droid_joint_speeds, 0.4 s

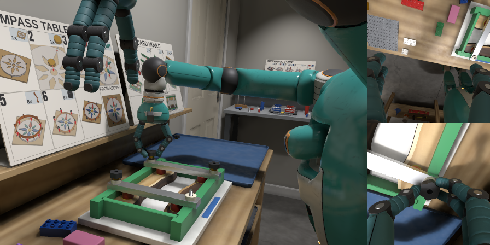R joints 97 43 -66 79 89 -95 41, 549 -105 965, 0 0 -100, 97 26 0, 21, tips 0 -20 145, 12 19 146, -12 19 146. L joints 117 80 -68 83 -71 115 -54, 469 337 1200, 0 0 -100, 0 -100 0, 126, tips 0 75 145, 12 -74 147, -12 -74 147. Torso joints 457. Base. Camera 298 702 1218, 19 -96 -19, -98 -20 5

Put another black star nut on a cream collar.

[-0.04, -0.02, 0.07, 0.00, -0.04, -0.04, 1.71, 0.95, 0.000, 0.000, 0.000, 0.000, 0.000, 0.000, 0.000, 0.000, 0.000, 0.00, 0.00, 0.00, 0.00, 0.00, 0.00, 0.00, 0.00, 0.000, 0.000, 0.000, 0.000, 0.000, 0.000, 0.000, 0.000, 0.000, 0.000, 0.000, 0.000, 0.000]
